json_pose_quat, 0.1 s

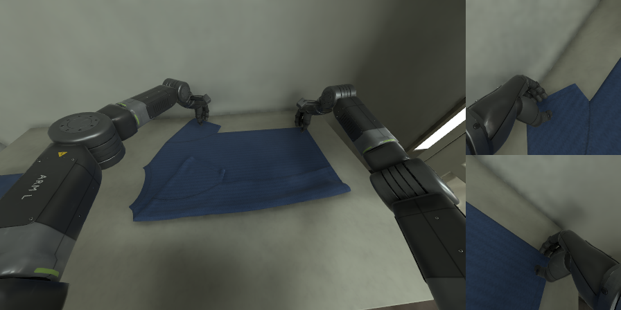R 754 -240 26, 0 0 -100, 98 19 0, 28, tips 15 26 124, 21 69 125, 4 69 125, -12 69 122, -28 71 109. L 769 209 28, 2 0 -100, -97 24 -2, 27, tips 15 -26 125, 21 -68 126, 4 -68 125, -12 -69 121, -27 -71 109. Base. Head 5 38. Camera 164 8 462, 67 7 -74, 9 -100 -1
{"right": {"position": [0.754, -0.240, 0.026], "rotation": [0.001, -0.635, -0.773, -0.001], "gripper": 0.028, "thumb": [0.015, 0.026, 0.124], "index": [0.021, 0.069, 0.125], "middle": [0.004, 0.069, 0.125], "ring": [-0.012, 0.069, 0.122], "little": [-0.028, 0.071, 0.109]}, "left": {"position": [0.769, 0.209, 0.028], "rotation": [0.006, -0.618, 0.786, -0.007], "gripper": 0.027, "thumb": [0.015, -0.026, 0.125], "index": [0.021, -0.068, 0.126], "middle": [0.004, -0.068, 0.125], "ring": [-0.012, -0.069, 0.121], "little": [-0.027, -0.071, 0.109]}, "base": [0.000, 0.000, 0.000], "head": [0.089, 0.663]}

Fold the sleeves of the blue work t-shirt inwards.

{"right": {"thumb": [0.015, 0.025, 0.124], "middle": [0.004, 0.068, 0.125], "ring": [-0.012, 0.068, 0.122]}, "left": {"position": [0.769, 0.209, 0.027], "rotation": [0.007, -0.619, 0.786, -0.007], "gripper": 0.028, "index": [0.021, -0.068, 0.125]}}
